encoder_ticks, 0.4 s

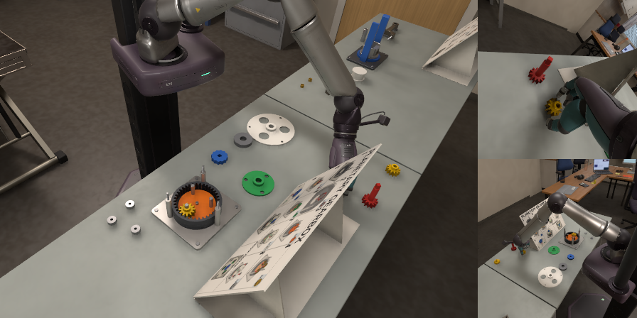R joints -35 63 2 75 122 -44 -66, 605 268 798, 0 0 -100, 82 -57 0, 34, tips 15 13 124, 15 81 125, 6 44 74, -10 40 66, -22 40 60. Torso joints 691. Base. Camera 941 -363 1518, -56 43 -71, 56 83 7
1653,2763,2070,2904,3435,1543,1301,34,15,13,124,15,81,125,6,44,74,-10,40,66,-22,40,60,691,0,0,2048

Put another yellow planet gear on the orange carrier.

1652,2764,2069,2904,3434,1543,1303,17,15,26,124,15,69,125,6,44,74,-10,40,66,-21,40,59,691,0,0,2048
